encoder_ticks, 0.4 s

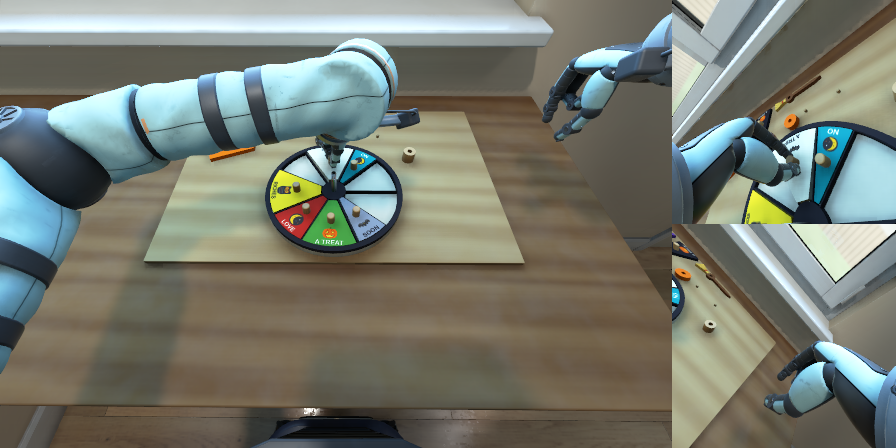R joints 137 95 -104 116 -117 73 -147, 579 -292 923, 0 0 -100, 100 1 0, 14, tips 13 21 105, 13 58 106, 5 37 62. L joints 106 33 -68 91 97 -127 143, 618 9 823, 0 0 -100, -92 -39 0, 1, tips 14 -30 105, 14 -49 106, 5 -38 53. Torso joints 83. Base. Head 0 35. Camera 269 -1 1155, 54 0 -84, 0 -100 0
3606,3133,867,3370,712,2876,370,14,13,21,105,13,58,106,5,37,62,3255,2426,1269,3088,3156,599,3681,1,14,-30,105,14,-49,106,5,-38,53,83,0,0,2048,2049,2452

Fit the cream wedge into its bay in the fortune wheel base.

3606,3133,867,3370,713,2875,370,14,13,21,105,13,58,106,5,37,61,3249,2426,1268,3089,3148,603,3679,0,15,-38,102,15,-41,102,5,-38,52,83,0,0,2048,2049,2452
